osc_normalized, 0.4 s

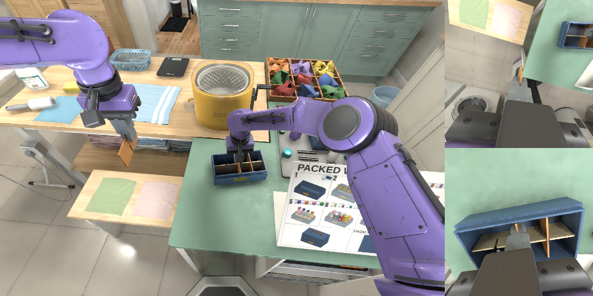R 575 -61 54, 0 0 -100, 12 -99 0, 2. L 442 220 350, 0 0 -100, 0 -100 0, 2. Base. Head 0 52. Camera 125 0 703, 62 0 -79, 0 -100 0

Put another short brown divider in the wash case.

[0.002, 0.003, -0.047, 0.000, 0.000, 0.000, 1.00, 0.000, 0.000, 0.000, 0.000, 0.000, 0.000, 0.99, 0.000, 0.000, 0.000, 0.000, 0.000]
